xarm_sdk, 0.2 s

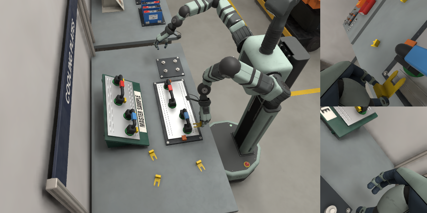R 512 -413 151, 0 0 -100, 100 1 0, 35, tips 13 15 105, 20 63 105, 5 63 106, -8 34 55. L 384 163 67, 0 1 -100, -1 -100 -1, 13, tips 13 -21 104, 13 -56 106, 5 -38 53, -9 -36 46. Base. Camera 739 852 1199, -10 -59 -80, -99 17 0
right.set_servo_cartesian([512.4, -412.8, 150.9, 180.0, 0.0, 90.4])
right.set_gripper_position(370)
right.move_thumb(12.9, 15.3, 104.6)
right.move_index(20.0, 62.8, 105.3)
right.move_middle(5.1, 63.2, 105.6)
right.move_ring(-8.3, 33.5, 55.4)
left.set_servo_cartesian([383.6, 162.9, 66.8, -179.6, 0.0, -0.6])
left.set_gripper_position(136)
left.move_thumb(12.6, -21.0, 104.4)
left.move_index(13.3, -55.6, 105.5)
left.move_middle(5.3, -37.5, 52.7)
left.move_ring(-8.7, -35.9, 46.5)
base.move(0.0, 0.0, 0.0)

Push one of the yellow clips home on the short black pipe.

right.set_servo_cartesian([512.4, -412.3, 151.2, 179.9, 0.0, 90.5])
right.set_gripper_position(368)
right.move_thumb(12.5, 15.2, 104.6)
right.move_index(20.0, 62.4, 105.3)
right.move_middle(5.1, 63.3, 105.5)
right.move_ring(-8.3, 33.5, 54.6)
left.set_servo_cartesian([387.4, 162.4, 59.1, -180.0, 0.1, -0.2])
left.set_gripper_position(0)
left.move_thumb(13.6, -32.5, 101.6)
left.move_index(14.7, -43.7, 102.4)
left.move_middle(5.3, -37.0, 53.3)
left.move_ring(-8.7, -35.9, 46.4)
base.move(0.1, 0.1, 0.0)
